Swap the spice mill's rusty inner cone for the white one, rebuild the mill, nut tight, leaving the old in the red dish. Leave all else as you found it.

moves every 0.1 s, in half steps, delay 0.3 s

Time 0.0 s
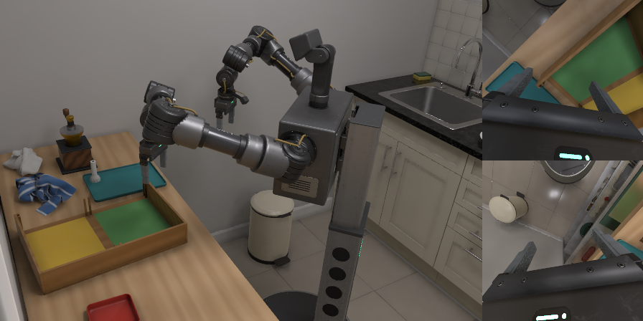C529 R489708683500600500465500406110e519633735 L430717603500600500465500406110e449640546

hold
R500496500 L500496500
R500488500e500488500 L500488500e500488500
R500474500e500474500 L500474500e500474500
R502460500e500460500 L502460500e500460500
R502450500e502452500 L502450500e500454500
R502444500e502448500 L502444500e502448500
R500446500e502450500 L500446500e502450500
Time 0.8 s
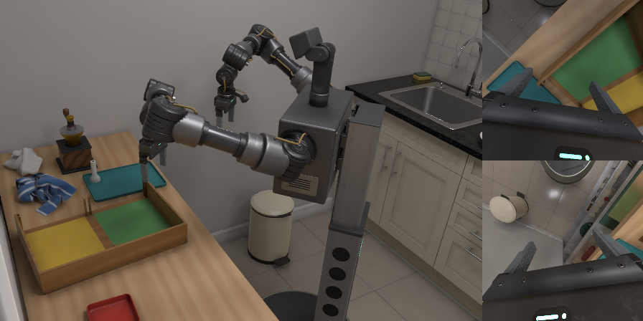C529 R488706683500600500465500406110e519631735 L430715603500600500465500406110e449638546

R500450500e500452500 L500450500e502452500
R500454500e500454500 L500454500e500454500
R500456500e500454500 L500454500e500454500
R500456500e500454500 L500454500e500454500
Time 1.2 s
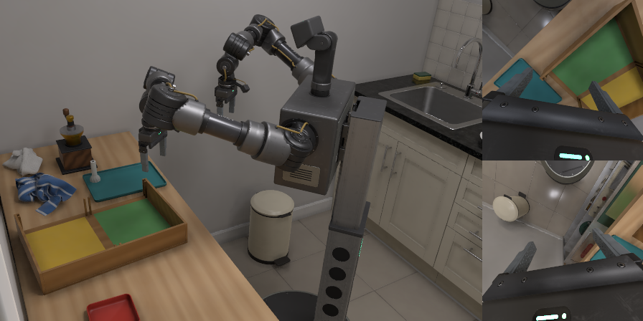C529 R489695683500600500465500406110e519621735 L430704603500600500465500406110e450628546

R500454500e500456500 L500454500e500456500
R500458500e498458500 L500458500e500458500
R500456500e500456500 L500458500e500456500
R500458500e500456500 L500458500e500456500
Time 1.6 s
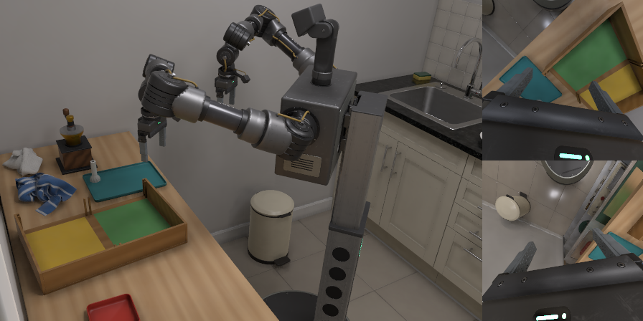C529 R489686683500600500465500406110e519612735 L430695603500600500465500406110e450619546

R500456500e500456500 L500456500e500456500
R502454500e500456500 L502454500e500456500
R502456500e500456500 L502456500e500456500
R500462500e498460500 L500462500e498460500
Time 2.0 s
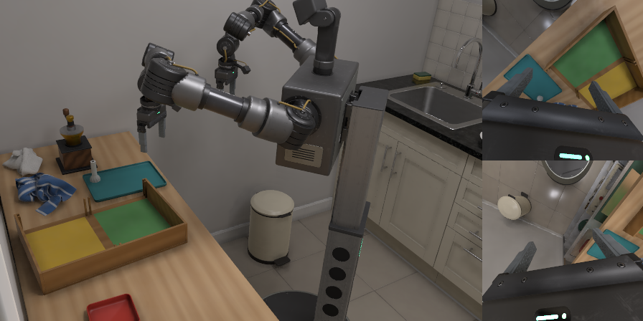C529 R488678683500600500465500406110e519603735 L430686603500600500465500406110e450610546

R500472500e496468502 L500472500e496466500
L500486500
R500496500 L500496500
hold
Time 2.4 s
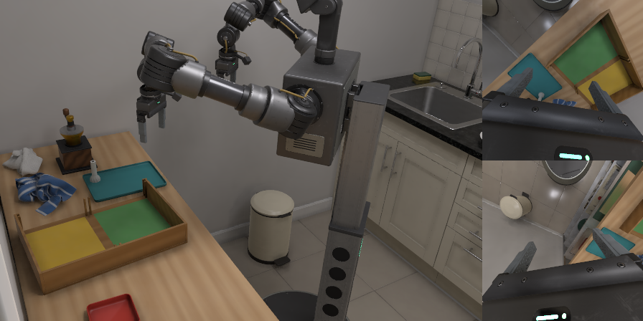C529 R489669683500600500465500406110e519594735 L430678603500600500465500406110e449602546

hold
hold
hold
B503500496
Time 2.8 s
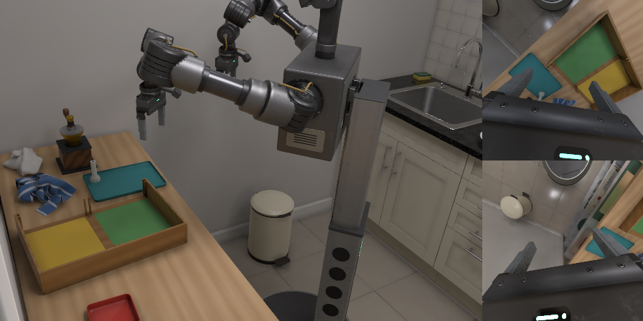C529 R488667683500600500465500406110e519592735 L430676603500600500465500406110e449599546

B509500485
B518500471
B527499458
R494504510 L494504510 B533498448
L496502512 B539498439
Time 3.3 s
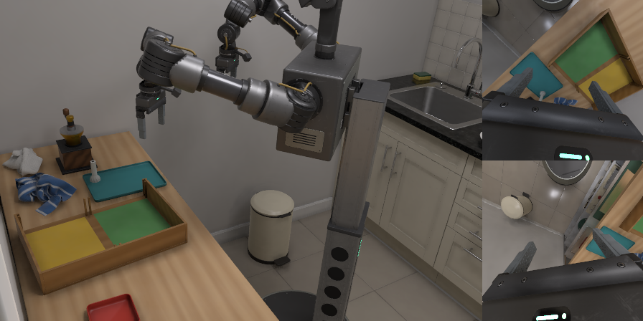C529 R489667684500600500463500407110e520592737 L429676605500600500464500407110e446599549

L500500508 B543497434
R504498502 B546497429
B548497427
B548497427
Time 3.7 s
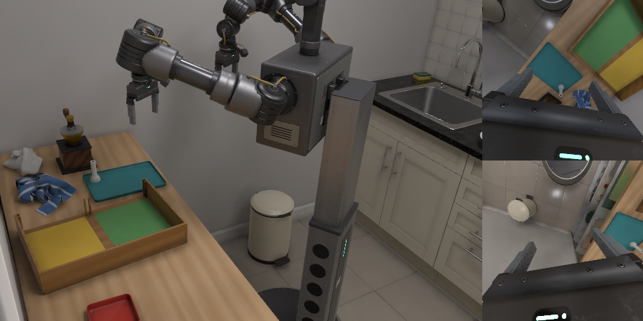C529 R488667704500600500450500414110e527592750 L417676635500600500450500414110e426599576

B546497428
B542497435
R504500500 B536498444
B530498454
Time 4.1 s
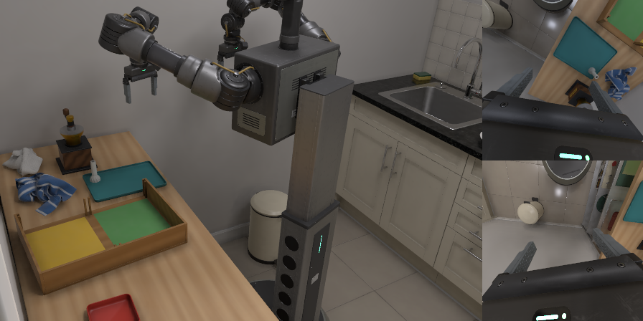C529 R493667730500600500432500427110e541592767 L408676678500600500432500427110e404599619

B523499465
R500496492 L500496492 B514499479
hold
L498498490 B501499502
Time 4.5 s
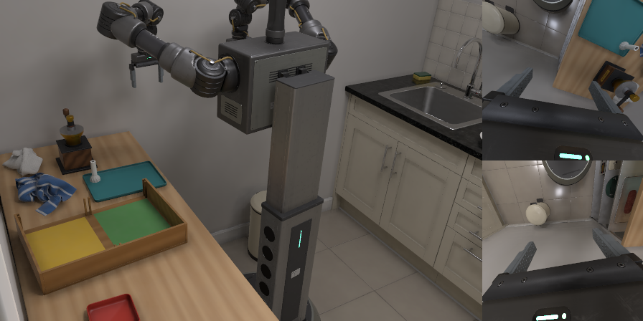C529 R500668751500600500420500440110e554592778 L408676715500600499420500440110e393599657

R500496492 B500499509
B500499516
B499499524
R496502502 B500499531
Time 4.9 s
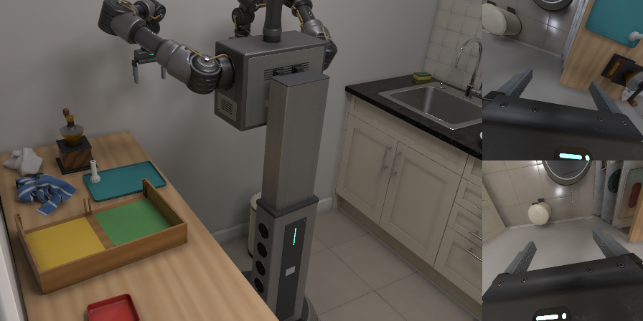C529 R502667755500600500418500443110e556592780 L408676722500600500418500443110e391599664

Re500492496 B500499537
L498500496 B500499543
B500499550
B500499554
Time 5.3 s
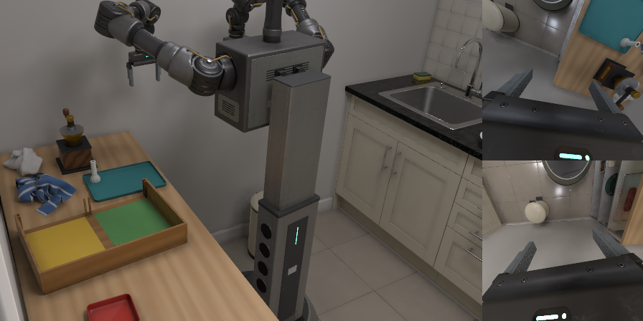C529 R494667752500600500422500437110e547592781 L404676713500600500422500437110e390599654

B500499561
Re502492498 B500499564
L500500498 B500499569
B501499572
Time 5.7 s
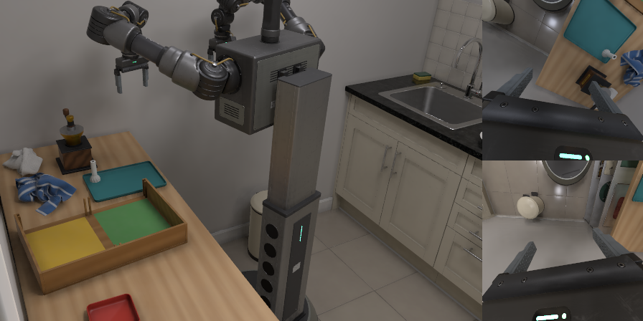C529 R479667745500600500432500427110e527591781 L395676692500600500432500426110e391599633

R500498496 B501499576
L500498498 B501499580
B500499581
B500499583
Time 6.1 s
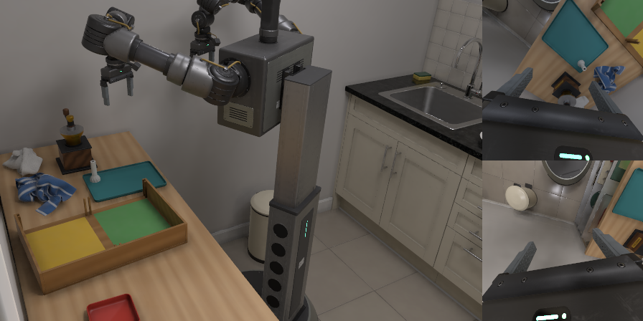C529 R459667731500600500449500414110e499590777 L388676663500600500449500414110e396599604

B501499582
R502500500 B501499584
B501499585
B501499584
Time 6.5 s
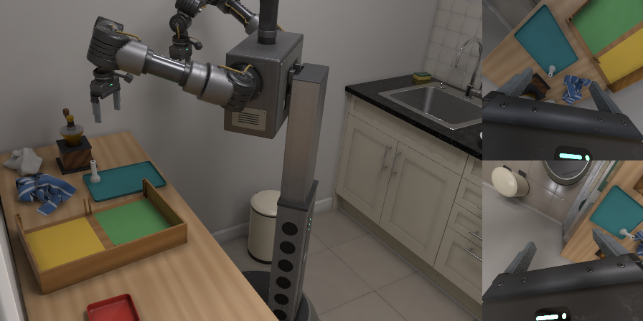C529 R440667710500600500471500404110e468590764 L388676626500600500471500404110e410599571

B501499581
B501499580
B501499577
B501499574
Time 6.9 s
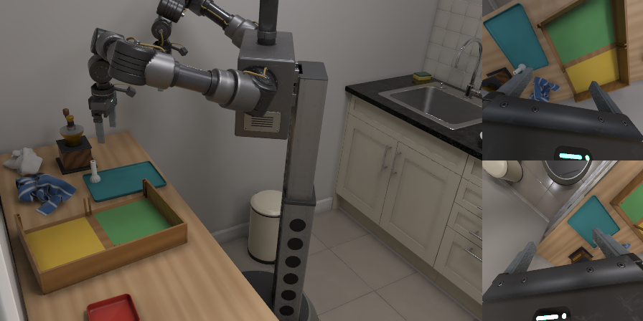C529 R425667681500600500500500400110e434590737 L399676586500600500500500400110e440599536

B501499570
B501499565
L500500502 B501499563
B501499557
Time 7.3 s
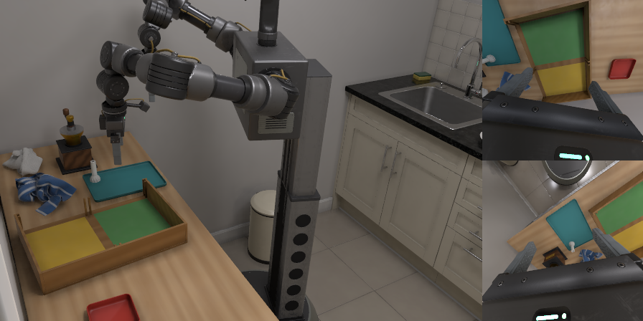C529 R420667658500600500520500402110e419590718 L414676559500600500520500402110e460599521

B501499551
B501499546
R500500504 L498498504 B501498540
B501498533
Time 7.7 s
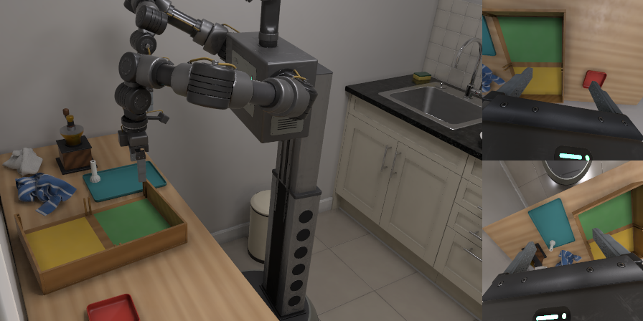C529 R420667636500600500538500408110e407590695 L432676538500600500539500408110e485599509

B501498526
Re496508500 B501498520
B501498513
R498500504e494512500 L498500502
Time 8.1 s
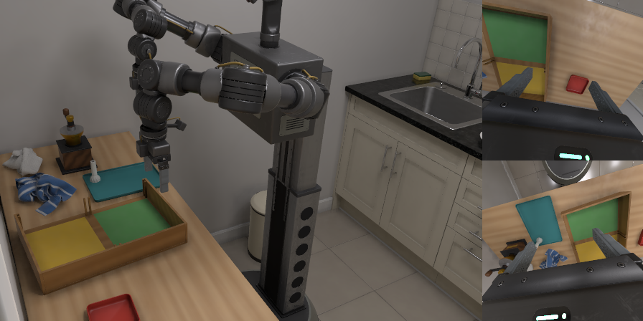C529 R422667622500600500550500413110e402590680 L446676527500600500550500413110e502599505

hold
hold
hold
hold
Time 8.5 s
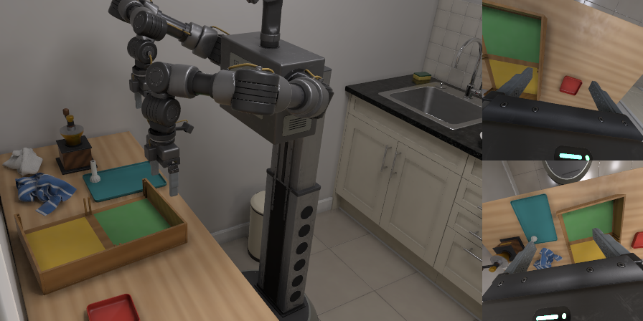C529 R422667618500600500553500415110e400591674 L451676523500600500553500415110e507599503

hold
R490502506500528500460e506482514 B500500500
R476506516500558500460e514462530
R462512528500590500460e524442544
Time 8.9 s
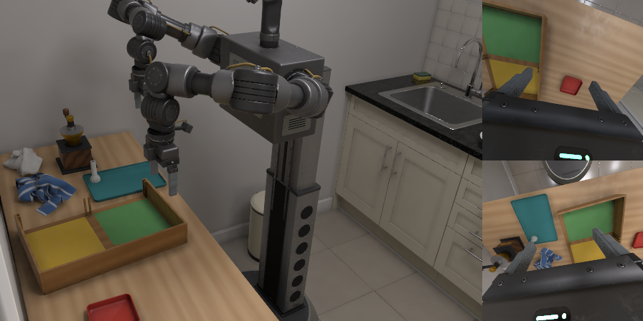C529 R422667618500600500553500415110e399592674 L450676523500600500553500415110e507599503

R454514536498608500460e524446546
R448514541498620500465e511474548
R448516539498622500500e492506546
R446518537500624500500e484524542
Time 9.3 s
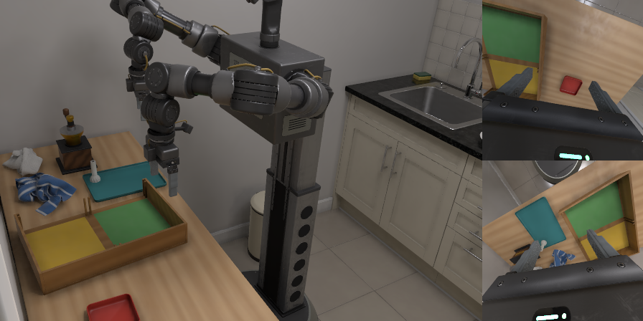C529 R418669621500600500521500402083e402586678 L450676523500600500553500415110e507599503

R444516537500624500500e484526540
R446514537500622500500e488522540
R450514539500624500500e498506538
R452514541500624500500e498506536
